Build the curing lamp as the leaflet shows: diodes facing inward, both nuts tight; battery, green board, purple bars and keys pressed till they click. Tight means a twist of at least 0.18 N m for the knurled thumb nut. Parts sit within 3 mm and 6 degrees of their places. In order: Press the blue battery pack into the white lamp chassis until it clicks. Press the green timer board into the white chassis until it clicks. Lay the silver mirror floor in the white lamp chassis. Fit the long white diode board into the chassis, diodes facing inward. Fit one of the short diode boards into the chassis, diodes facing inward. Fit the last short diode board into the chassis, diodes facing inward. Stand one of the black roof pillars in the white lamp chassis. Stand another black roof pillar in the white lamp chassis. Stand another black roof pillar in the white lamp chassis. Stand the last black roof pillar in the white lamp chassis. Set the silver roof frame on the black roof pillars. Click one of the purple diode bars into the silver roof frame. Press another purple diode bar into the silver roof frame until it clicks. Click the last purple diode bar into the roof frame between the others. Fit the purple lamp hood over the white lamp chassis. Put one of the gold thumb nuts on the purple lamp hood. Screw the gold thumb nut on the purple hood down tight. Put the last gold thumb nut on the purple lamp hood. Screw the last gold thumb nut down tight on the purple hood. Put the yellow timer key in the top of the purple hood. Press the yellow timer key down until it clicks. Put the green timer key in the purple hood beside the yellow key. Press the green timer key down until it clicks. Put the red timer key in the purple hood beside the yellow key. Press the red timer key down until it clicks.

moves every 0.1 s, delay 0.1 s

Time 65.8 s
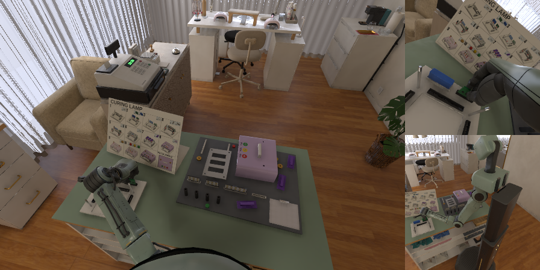C546 R414699372497600507521494598000t519546648i530563650m508564649r486552567e470661274

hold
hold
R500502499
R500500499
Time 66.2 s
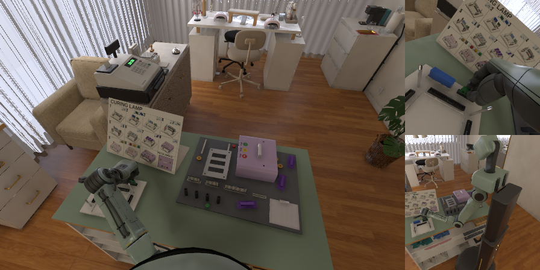C546 R414700372497600507521493598000t519546648i530563650m508564648r486552567e470661274

R500499499
R500498500
hold
hold
hold
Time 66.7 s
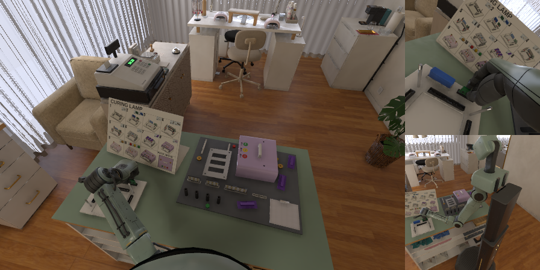C546 R414699371498600507521494598000t519546648i530564650m508565649r486552567e470661274

Rt501507498i499496498m499497498
R500498499t500501500i500501500m500499500
Rt500499500m500501500
hold
Rt500499500i500501500m500501500
Rt500499500
Rt500495500i500505500m500505500r500500501
Ri500507500m500505500r500498505
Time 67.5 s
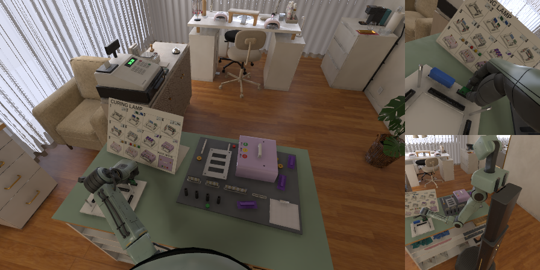C546 R414699371497600507521494598005t519543649i531567650m509568649r486552567e470661274

R500500500t501497500i500505500r500499506
Rr500499506
Rr500499506
Rr500499505
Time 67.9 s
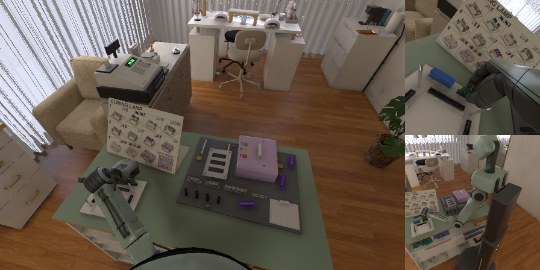C546 R414699371497600507521494598013t520540649i531572650m509572649r486550575e470661274

R500499500r500498505
hold
R500497500
R500495500
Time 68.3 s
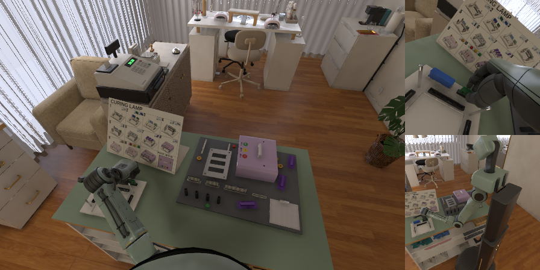C546 R414698371498600507521494598013t520540649i531572650m509572649r486548579e470661274

R500492500
R500489500
R500488500
R500491500
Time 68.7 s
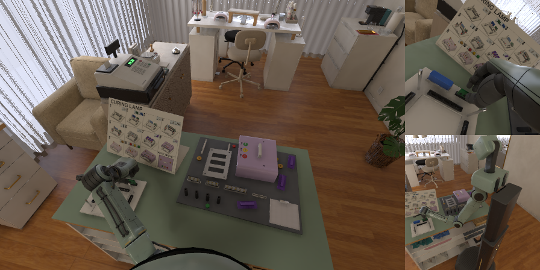C546 R414694371497600507521493598013t520540649i531572650m509572649r486548579e469660275

R500496500
hold
hold
Rt500499500i500503500
Rt499488503i499516503m499494495
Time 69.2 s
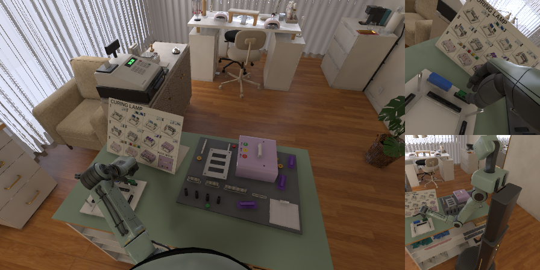C546 R414693371498600507521494598013t520540649i531572650m509572649r486548579e469660275

Rt499469503i496534503m498480472
Rt500455500i493542500m499479452
Rt501459496i494537495m500489451
Ri493521495m501499471
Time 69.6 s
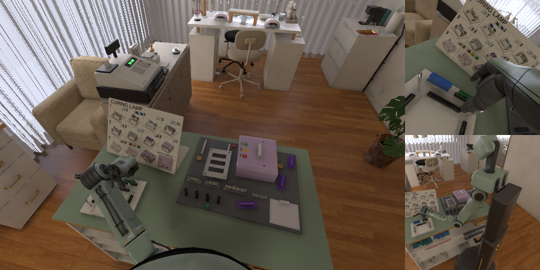C546 R414693371498600507521494598066t519498650i525616652m507550603r486548579e469660275

Ri495509497m501501489
Rt500496499m501501495
hold
hold
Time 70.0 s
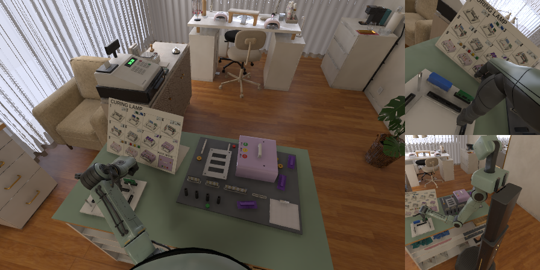C546 R414693371498600507521494598083t520487647i520625649m508552590r486548579e469660275

R501493500t500509501i500497501
R502486500t500512501i500494501
R506479499t500514501i500491501
R512473498t500512500i500490500
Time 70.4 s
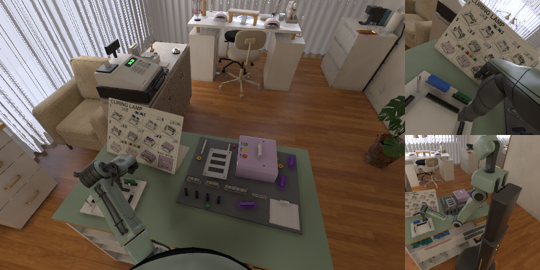C546 R415687371497600507521493598068t520498649i520618650m508552590r486548579e469660276

R523470497t500511500i500490500
R534472496499501500500t500510498i500490500
R544482495t500510492i500489500
R552491494499502499500t501512484i499489493
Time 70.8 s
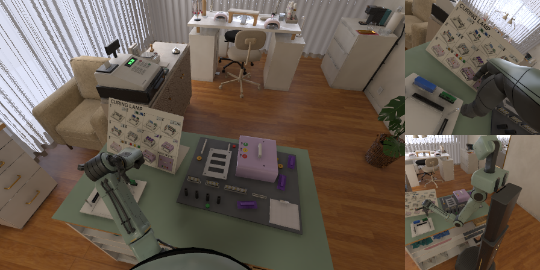C546 R429676370497600507521494598048t520512647i520605650m508552590r486548579e474662275

R557497493499502499500t502510482i500489488
R560499493t502506488i502490483
R561500492499502499500t501505494i503491487
R561500492498502499500t500507498i502491492
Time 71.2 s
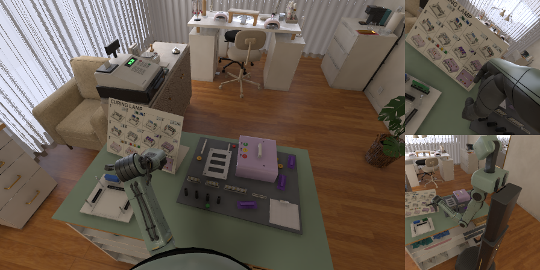C546 R455675366497600506524495597030t522523629i522590633m508552590r486548579e486666267

R561501492498502499500t500510499i501491497
R561501492499502499500t500508500i501490500
R561500492i501493500
R560500492499502499500t500504500i500495500
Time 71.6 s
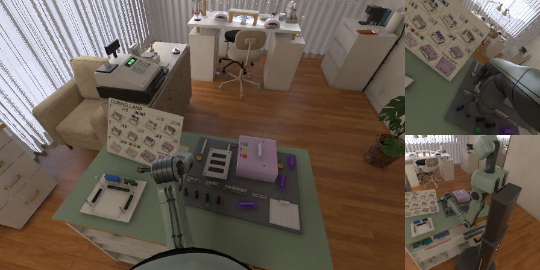C546 R482675363498600504525496597014t522532629i523579631m508552590r486548579e494668261

R560501493t500502500i500499500
R560501493499502499500t500498499i500497499m500500499r500500499
R561502492499502499500t500497500i500499500m499500500r500500501
R561503492499502499500t500501500i500498500
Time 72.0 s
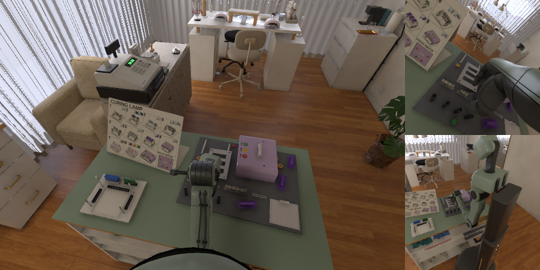C546 R509676359498600503528498596013t522533628i524576630m508552589r486548579e499669257

R560504492499502499500t500504500r500500501
R560505493500502499500
R560507493500502499500t500501499i500498499r500500499
R559509492499502499500t501504499i501494498m501500497r500500497
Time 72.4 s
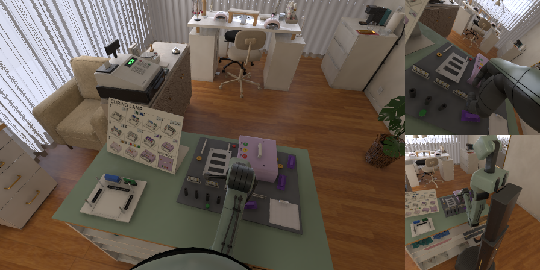C546 R536678356498600502530498595009t522536628i524576630m507552589r486548580e504668258

R559511492499502499500t500501500i500499500m501500500r500500499
R559512493499502499500t500501500i500498500
R559514493499502499500t500500501i500503501m500500502r500500502
R558516493499502499500
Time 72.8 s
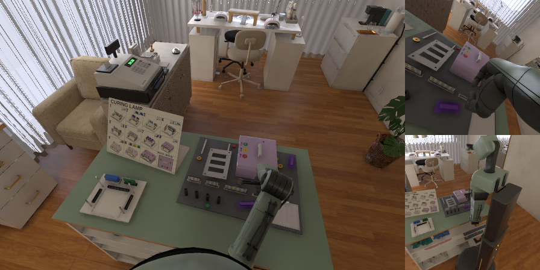C546 R562684353498600501532500595006t522538628i524573630m508552589r486548579e512667262

R554520493499502499500
R550523493500502498500
R542525495500502498500
R533526496
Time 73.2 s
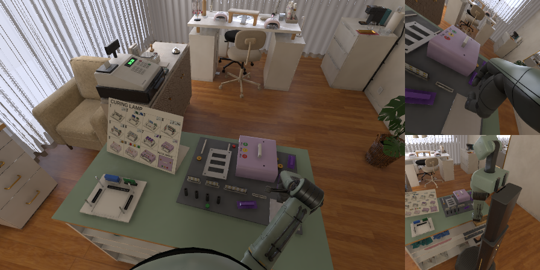C546 R584694350498600500535501594007t522538629i524575630m508552590r486548580e521665264

R521525498
R512524499
R505519500
R501513500
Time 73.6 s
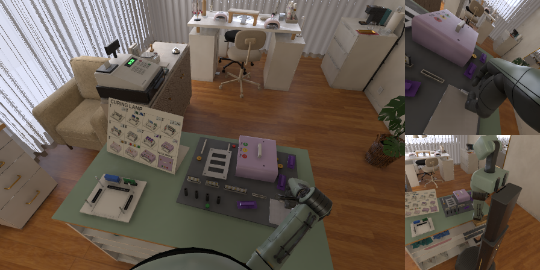C546 R592704349499600500535501594007t522538629i524575630m508552590r486548580e523664264

R499506500
R499502500
hold
hold
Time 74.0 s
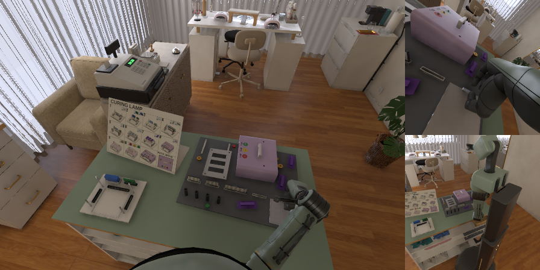C546 R591705349499600500535500594007t522538629i524575630m508552590r486548580e522665264

hold
R498505500
R498510500
R498512500
R500510500
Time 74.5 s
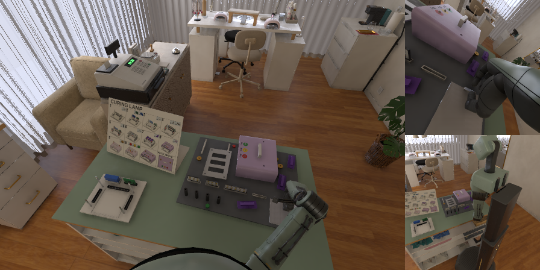C546 R591708349499600500535500594007t522538629i524575630m508552590r486548580e521665263

R500508500
R500505500
R500502500
hold
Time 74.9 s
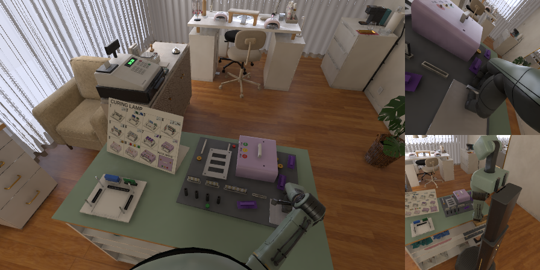C546 R591712349499600500535500594007t522538629i524575630m508552590r486548580e521665263

hold
Rt500504500i500497500
Rt500505500i500495500
Rt500505500
Rt500503500i500495500
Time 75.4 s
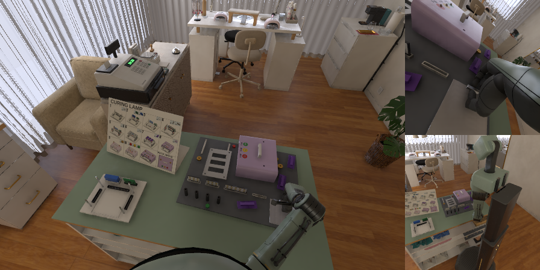C546 R591711349499600500535500594000t522542629i524571630m508552590r486548580e521665263

Rt500502500i501495500
Rt500502500i501495500
Rt500499500i500499500
Rt500501499i500499499m500500498r500500498
R500501500m500500496r500500496
R500502500t500503499i500497499
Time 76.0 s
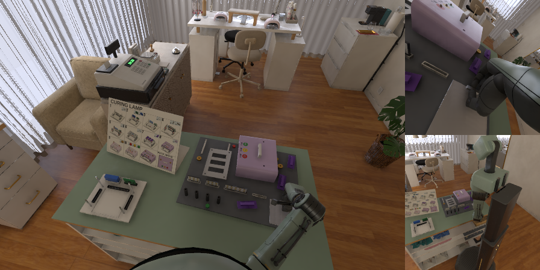C546 R591711349499600500535500594000t522543629i525568631m508552589r486548579e521665263

R500502500i500498499m500500496r500500496
R499503500m500500497r500501497
Rm500500497
hold
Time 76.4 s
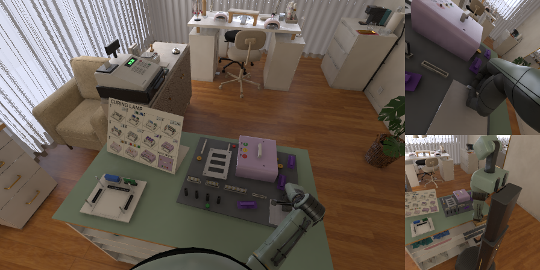C546 R591712349499600500535500594000t522544628i525567630m508552584r486549574e521665263

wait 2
Rt501504498i501496498
R500502500t501507497i501493497m500501498r500501498
Rt502508496i502492496m500500497r500501497
Rm500500496r500501497
R500500499t501508497m500500496r500501497
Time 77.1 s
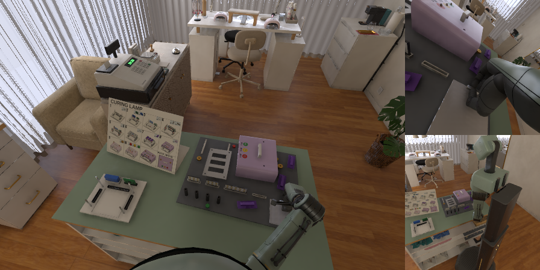C546 R591712349499600500535500594000t523544628i525567630m508553580r486550572e521665263

R500498499i501492496r500501497
R500496500m500501498r500501497
R500494501
R499491500
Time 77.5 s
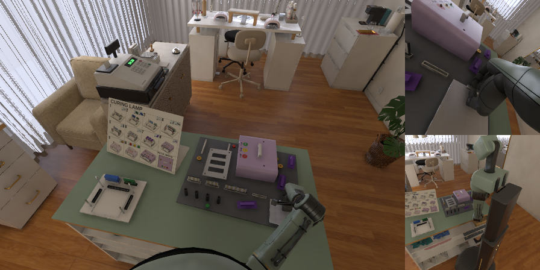C546 R591711349499600500535500594000t523545628i525567631m508553577r486552568e521665263

R500490500
R500493500
hold
hold
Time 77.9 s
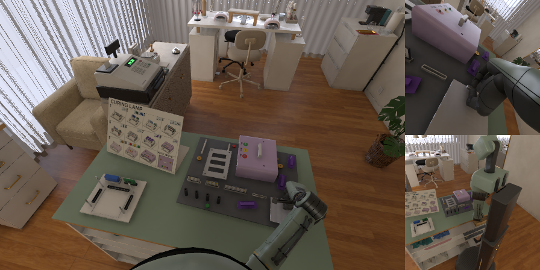C546 R591708349499600500535500594000t522545628i525567631m508554577r486552567e521665263

hold
R500501500
Re499496500
Re499491499
Re498488499
